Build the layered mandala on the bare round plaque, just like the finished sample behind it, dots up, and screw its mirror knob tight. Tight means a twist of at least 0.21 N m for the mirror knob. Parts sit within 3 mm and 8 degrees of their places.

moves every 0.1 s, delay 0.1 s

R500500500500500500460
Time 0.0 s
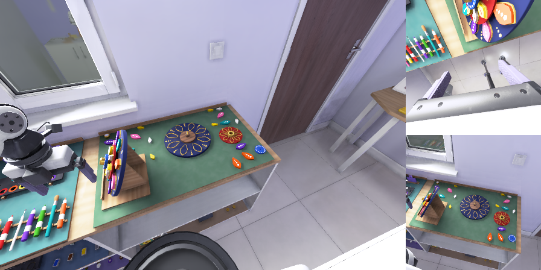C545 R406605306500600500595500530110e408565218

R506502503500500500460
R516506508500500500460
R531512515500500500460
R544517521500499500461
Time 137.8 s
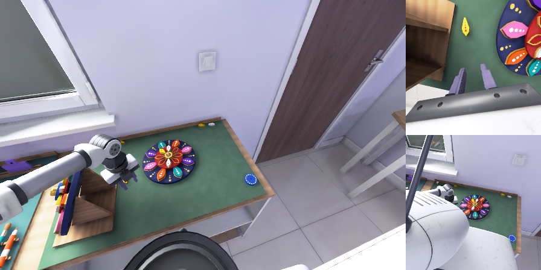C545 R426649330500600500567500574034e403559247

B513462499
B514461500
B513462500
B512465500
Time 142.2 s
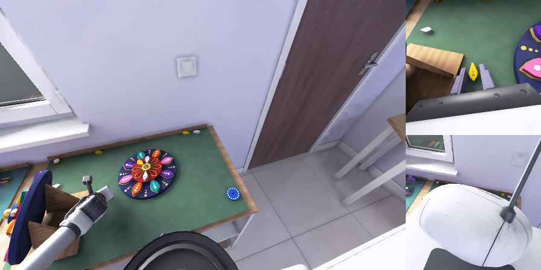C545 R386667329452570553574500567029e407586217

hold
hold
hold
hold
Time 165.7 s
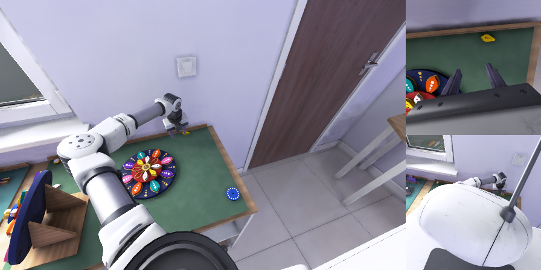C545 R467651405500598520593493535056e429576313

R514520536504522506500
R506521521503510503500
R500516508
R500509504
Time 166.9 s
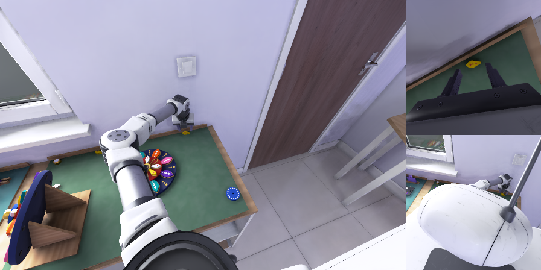C545 R474660421500597526600499503056e442583323

R499510502500502501500
R499514503500502501500
R499514504500501500506
R500514504
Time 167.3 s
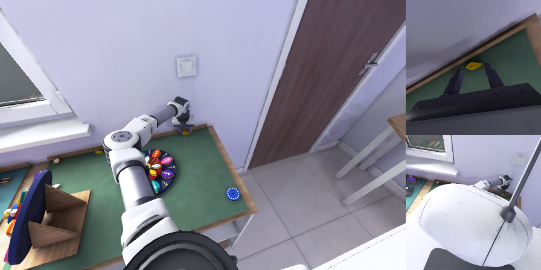C545 R473664421499597526600500501051e443585324

R500514503
R500510502
R500507502
hold
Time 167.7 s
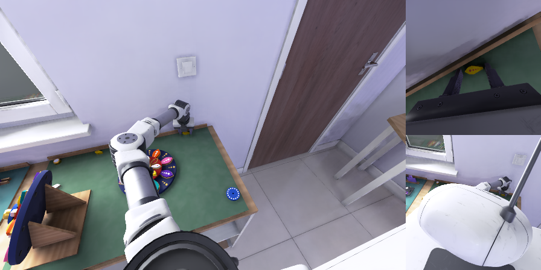C545 R473668423500597526600500501051e445588325

hold
hold
R500500500500500500485
hold
R500500500
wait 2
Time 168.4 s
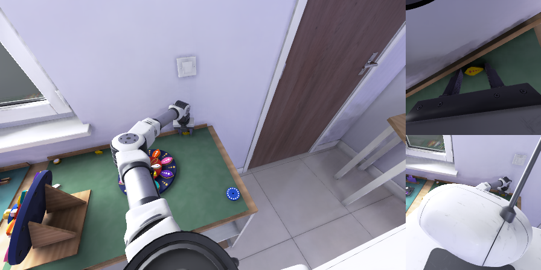C545 R473669423500597526600500501049e446589325

hold
hold
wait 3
R504498490
R507497480
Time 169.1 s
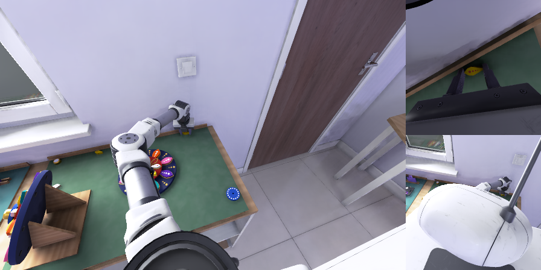C545 R473669423500597526600500501041e445589325

R507499475
R506502478500500500515
R504503487500500500510
hold
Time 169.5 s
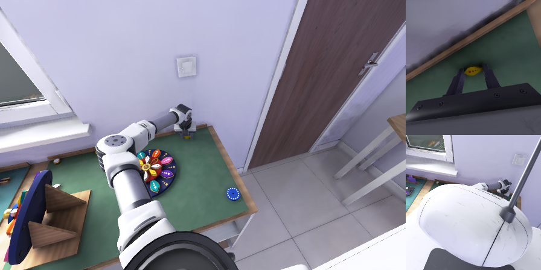C545 R476669414499596526600500501041e439587321

hold
R500499499
R501490497500499500500
R500481495500495499485
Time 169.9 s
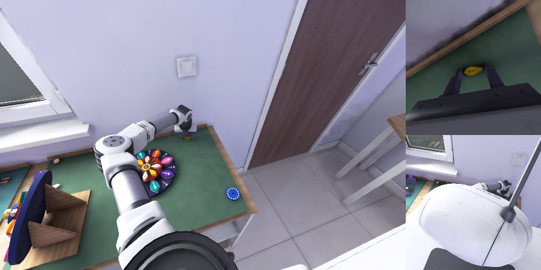C545 R476669413500597526600500501051e438586320

R500479495499482497500
R499484496499468494500
R500489497498459493500
R499491497497456492500e505498504
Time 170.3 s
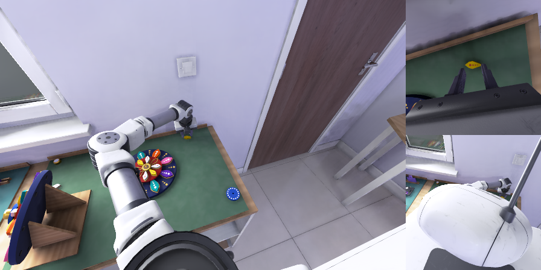C545 R476661411497597525595495530036e436582320

R499491498496456492500e508502507
R499491497495456492500
R500491498493456492500
R500490500492456492500
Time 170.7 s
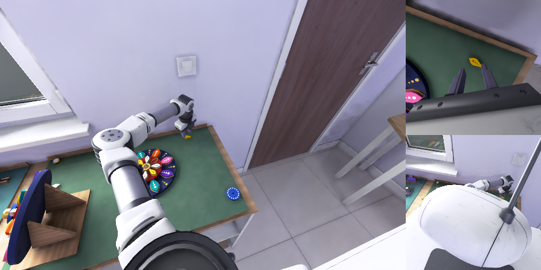C545 R476657410494599516560491580036e439581321

R500494503491458493500
R500498505492462494500
R499506507494473495500
R498511507496485497500
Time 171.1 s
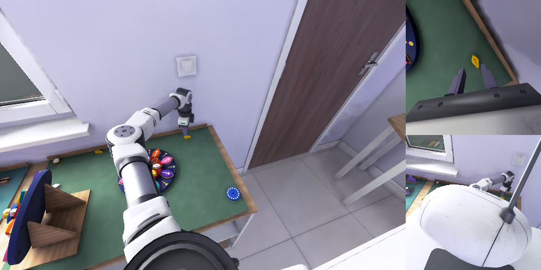C545 R475655412498600502508498600036e446582326

R499511505
R500507502500499500500
hold
hold
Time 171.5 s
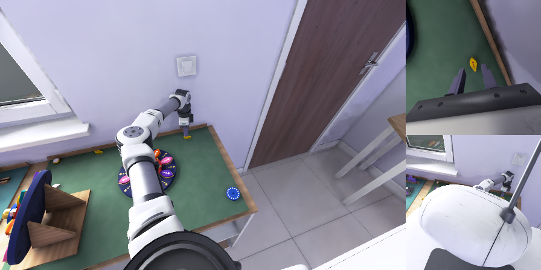C545 R475659413500600500500500600036e450585328

hold
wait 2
R498509501500499500494
R497518501
R498522500
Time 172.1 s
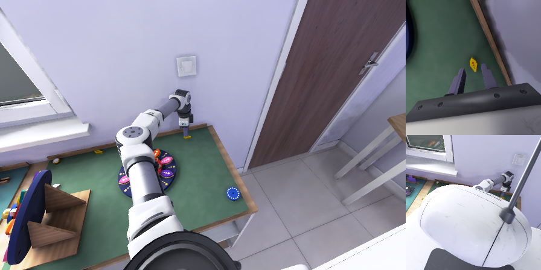C545 R475660413500600500499500600036e450585328

R500517500
R500511500
R500507500
R500504501
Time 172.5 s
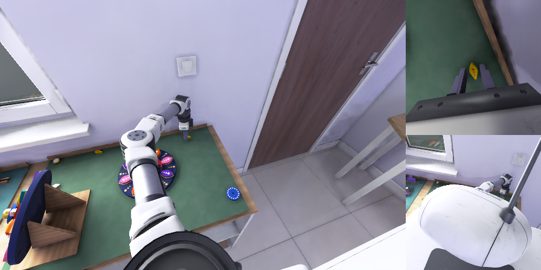C545 R474667413500600500499500600030e451589328

hold
hold
R500499500500500500479
hold
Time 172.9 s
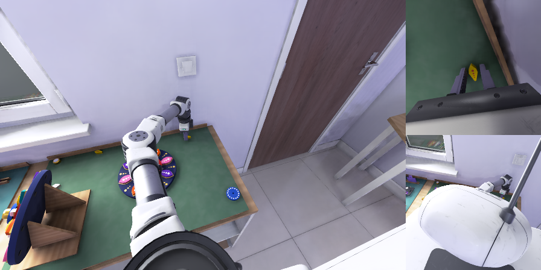C545 R475668414500600500499500600030e452590328

hold
hold
hold
hold
R500489499500499500500
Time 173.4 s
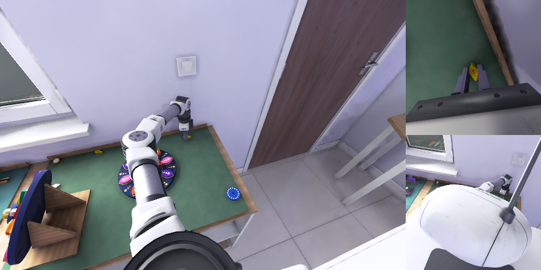C545 R475668414500600500499500600019e452589328

R499475498500498500500
R496458494500495500500
R491450487500491500500
R479456472500486500500
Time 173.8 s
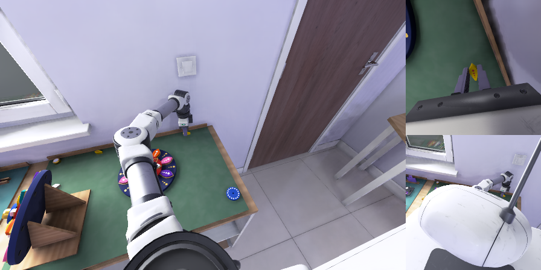C545 R473656412500600500494500600019e448585327

R469470458499483499500
R462486448499481499500
R460495445499479499500
R459501443499477500500
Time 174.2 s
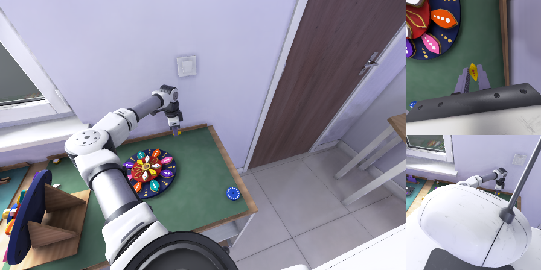C545 R462645396500600501471499596019e431576315

R459501444499477500500
R459501444499477500500
R459501444499478500500e469497443
R458501443499479500500
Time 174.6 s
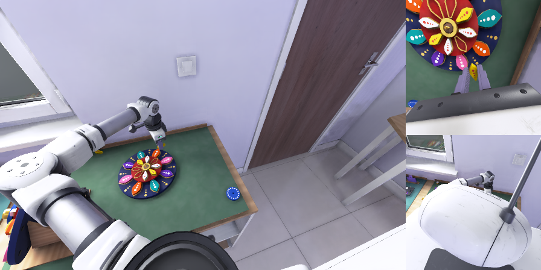C545 R445645374500600501443499582019e414572293

R459502444499481499500
R461508447499483499500
R466514453500487500500
R478520469500492500500
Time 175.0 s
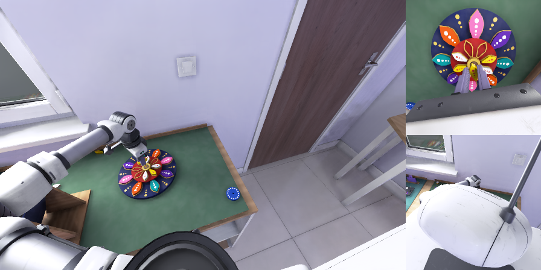C545 R430647352500600500424500565019e404572270

R489523485499496500500
R497518496
R499510499
R500503500
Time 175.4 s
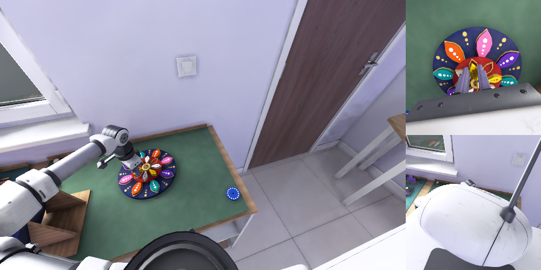C545 R425655346500600500421500561019e402575261

hold
hold
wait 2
R500502500
R500504500
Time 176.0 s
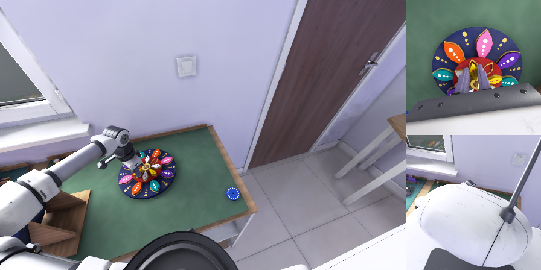C545 R425655346500600500421500561019e402575262

R500506500
R500506500
R500505500501500500500
R500504500
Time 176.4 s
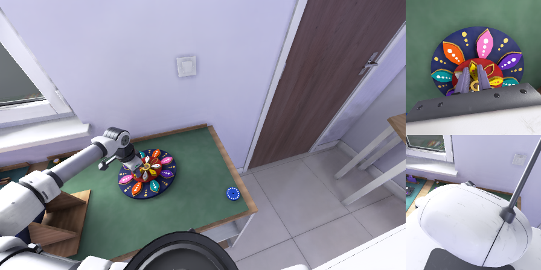C545 R425657346500600500421500561019e402576262

R500504500
R500504500
hold
hold
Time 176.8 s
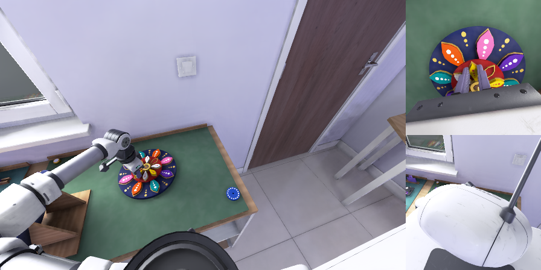C545 R425659346500600501421500561019e402577262

R500500500500500500515
R500500500500500500505
hold
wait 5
R500489500
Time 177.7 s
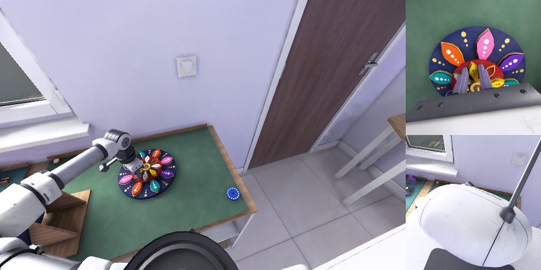C545 R425659346500600501421500561024e402577261

R500476500
R500459500
R501448501
R502438502e502472496
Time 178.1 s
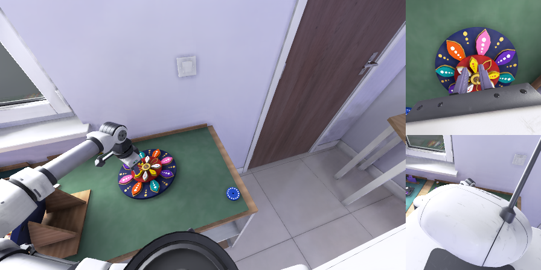C545 R425648346500600501421500561024e402573261

R502435502
R503434504
R503435506
R506438511
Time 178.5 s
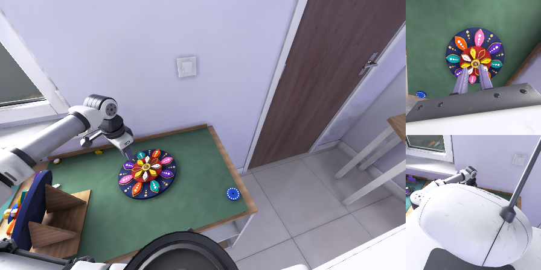C545 R426622348500600501421499561024e404561259

R507444514
R509460516
R508477516
R505491511
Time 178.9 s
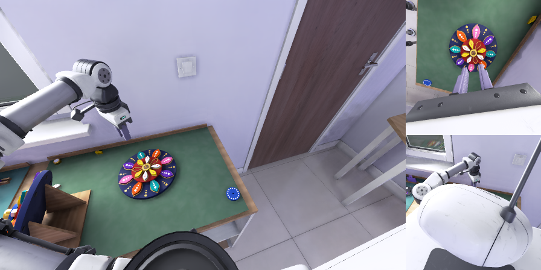C545 R429603353500600500421500561024e407551264

hold
hold
hold
hold
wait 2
